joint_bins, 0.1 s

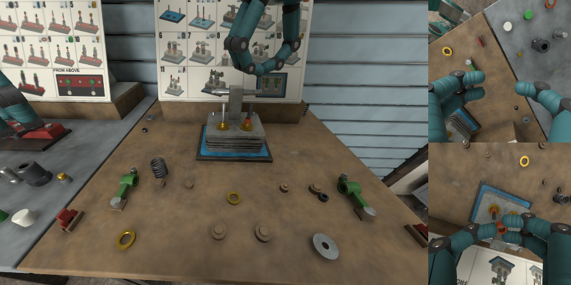R joints 81 62 -63 112 95 -91 -29, 414 -172 185, -2 5 -100, -10 99 5, 4, tips 0 -11 129, 12 11 130, -12 10 130. L joints 76 58 -61 113 87 -94 -70, 410 170 152, 0 0 -100, 76 65 0, 36, tips 0 27 129, 12 -25 131, -12 -26 131. Torso joints 485. Base. Head -17 40. Camera 190 -25 251, 73 -23 -64, -29 -96 0

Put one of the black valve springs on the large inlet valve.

128 128 128 127 128 128 127 0 128 128 128 128 128 128 128 128 128 128 128 128 127 128 128 128 73 128 128 128 128 128 128 128 128 128 128 129 131 123 128 128
